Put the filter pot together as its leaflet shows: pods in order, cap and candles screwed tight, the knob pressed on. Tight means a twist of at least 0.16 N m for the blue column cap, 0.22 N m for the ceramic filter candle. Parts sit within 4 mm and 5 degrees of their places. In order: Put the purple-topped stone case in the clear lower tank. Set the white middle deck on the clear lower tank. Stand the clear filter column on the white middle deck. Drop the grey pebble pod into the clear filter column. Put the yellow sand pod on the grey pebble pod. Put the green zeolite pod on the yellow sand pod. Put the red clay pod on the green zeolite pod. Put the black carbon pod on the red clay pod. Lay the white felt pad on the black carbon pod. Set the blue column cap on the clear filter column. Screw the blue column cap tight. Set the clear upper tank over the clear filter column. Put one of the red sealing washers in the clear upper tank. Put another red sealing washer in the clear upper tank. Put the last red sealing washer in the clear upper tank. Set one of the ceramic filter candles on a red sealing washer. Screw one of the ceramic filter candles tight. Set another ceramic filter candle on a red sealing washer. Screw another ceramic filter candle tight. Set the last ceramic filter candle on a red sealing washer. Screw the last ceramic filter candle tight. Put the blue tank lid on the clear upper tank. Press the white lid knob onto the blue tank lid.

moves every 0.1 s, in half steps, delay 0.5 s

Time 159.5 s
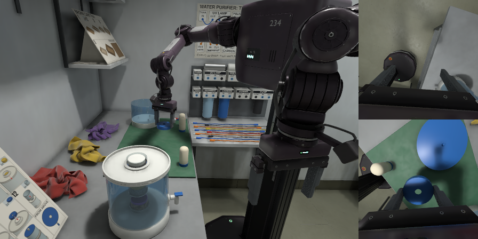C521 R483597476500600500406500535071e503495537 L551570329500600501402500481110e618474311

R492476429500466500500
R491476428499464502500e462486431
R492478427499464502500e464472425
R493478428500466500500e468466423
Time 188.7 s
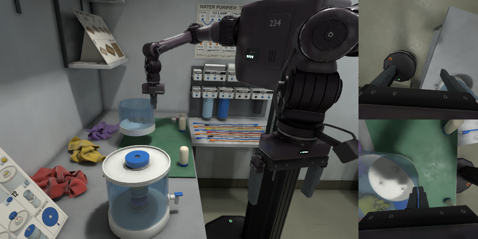C521 R469584502500600501600500496003e518491548 L551570329500600501402500481110e618474311

R518452403498494503500e438468438 Le496502499
R516448405499496504500e441460433
R521448405499496504500e445454424
R522448404498494503500e454436418
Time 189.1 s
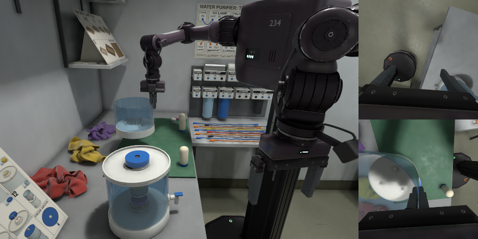C521 R471576480501600500600499500003e505491539 L551570329500600501402500481110e618474311

R524450405499494502500e463426412
R522450406e474422407
R524454405499496504500e486418403
R525456403e493428403 Le490490500
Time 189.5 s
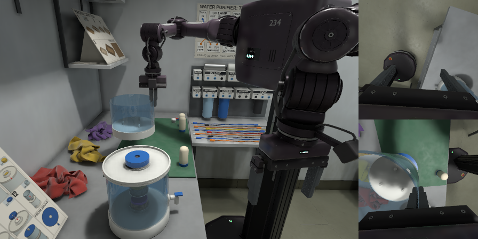C521 R474565458501600501600499503003e492482525 L551570329500600501402500481110e618475311

R526458404498496503500e496452406
R528462403498496503500e502460405
R529468401498496503500e513458400
R529470401e515468399
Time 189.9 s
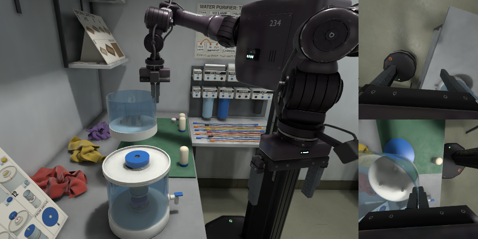C521 R479555437501600501600499506003e486465505 L551570329500600501402500481110e618475311

R530476402498498503500e516484402
R530484402e518496403
R526494411498498503500e520504410
R522506428e518510423
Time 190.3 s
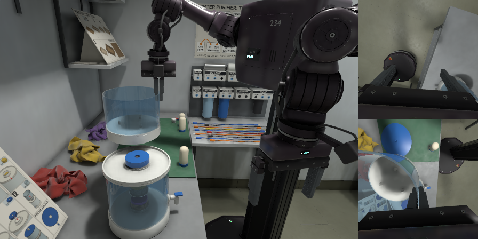C521 R485547415501600501600499509003e486455483 L551570329500600501402500481110e618474311

R515520457e512514447
R507532483e503518468
R501538498e496522481
R499534504e496520485
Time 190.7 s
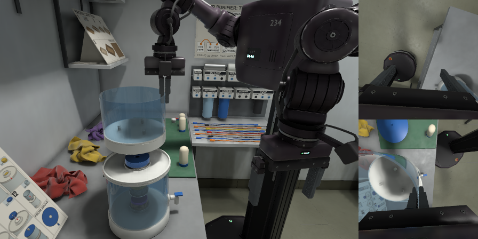C521 R491544392501600501599499510003e490453462 L551570329500600501402500481110e618474311

R499518504e498512489
R501504503501500503500e501504491
Re502502494
hold
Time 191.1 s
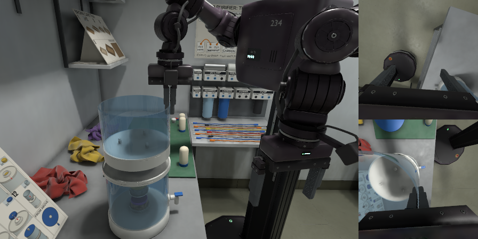C521 R494550383500600500599500511003e491457455 L551570329500600501402500481110e618474311

R499494504
R498496506
R497498508
R498502506
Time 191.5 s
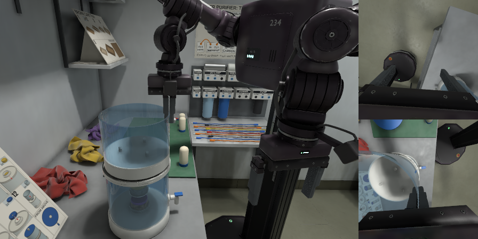C521 R494554383501600500599499511003e490459454 L551570329500600501402500481110e618474311

R499508504
R501512503
R501510503
R501504503
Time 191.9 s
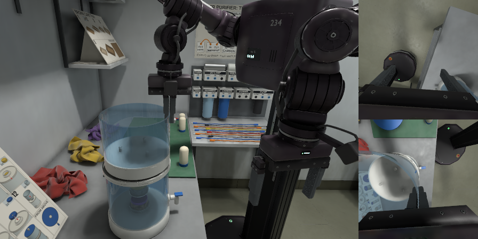C521 R493554383501600500599499511003e490459454 L551570329500600501402500481110e618474311

hold
hold
hold
R501496506
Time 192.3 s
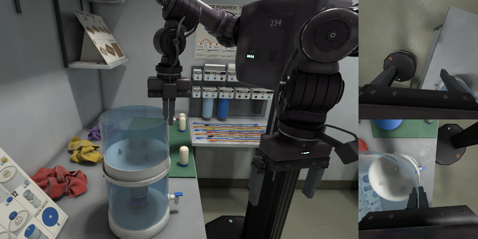C521 R493557383501600500599499511003e489461454 L551570329500600501402500481110e618474311

R500496507
R499496509
hold
hold
R501496503501500503523
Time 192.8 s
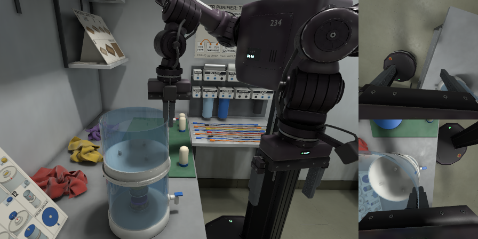C521 R493557384500600500599500511003e489461454 L551570329500600501402500481110e618474311

R501498503500500500500
hold
hold
hold
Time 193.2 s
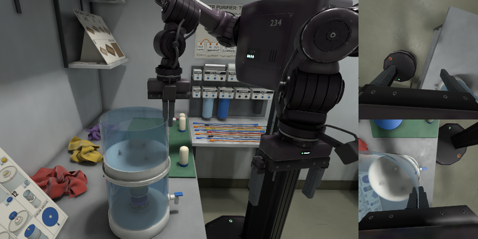C521 R493557384500600500599500511003e489461455 L551570329500600501402500481110e618474311

hold
hold
R502474504e508484498
R501452506e512472503
R501446513
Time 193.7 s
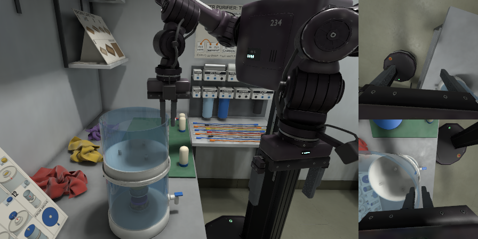C521 R493557384501600500599499511026e489461455 L551570329500600501402500481110e618474311

R501452523
R497468544
R494488569500502500500
R493508589500508500500
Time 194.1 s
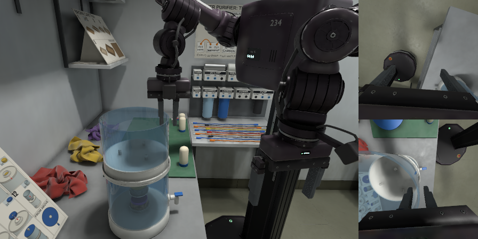C521 R493553384500600500599500511026e490457456 L551570329500600501402500481110e618474311

R494520602498514499512e482508587
R495530603498518499500
R496534601497518501500
R497538600500520500500
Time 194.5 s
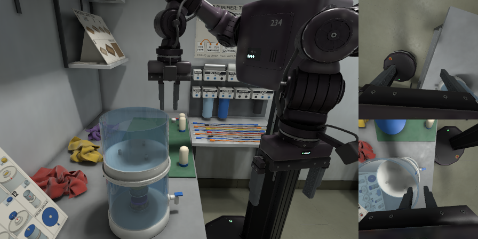C521 R492545391500600500599500511026e489454466 L551570329500600501402500481110e618474311

R497540600500522500500
R496542599497522501500e509534590
R497542597497522501500e516534593
R499542598497524501500e524542596
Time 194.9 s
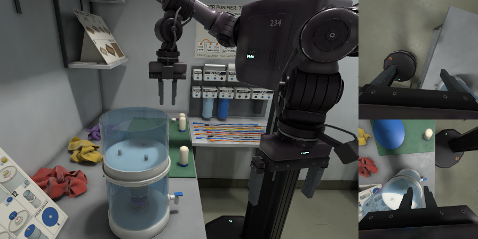C521 R491550412500600498600500500031e485457487 L551570329500600501402500481110e618474311

R499542598499526502500
R499542598499526502500
R501542595497526501500e557580601
R504542597497526501500e575592599
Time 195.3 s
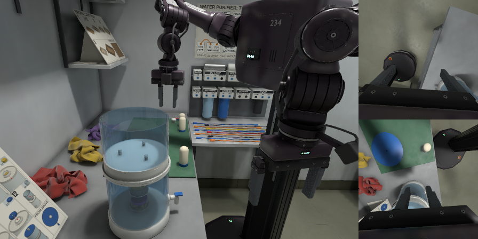C521 R490559434500600497599500483038e487465508 L551570329500600501402500481110e618474311

R505542600499528502500e592582589
R504540597499528502500e602564577
R504536597499528502500e607540563
R507536599499528502500e609514550
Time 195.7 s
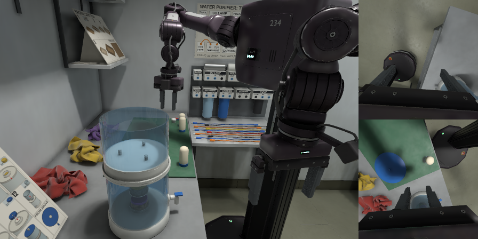C521 R489569455498600495593500464038e498480532 L551570329500600501402500481110e618474311

R506536601499530502500e608502540
R505534600498530503500
R507532599498528503500
R510532599499528502500
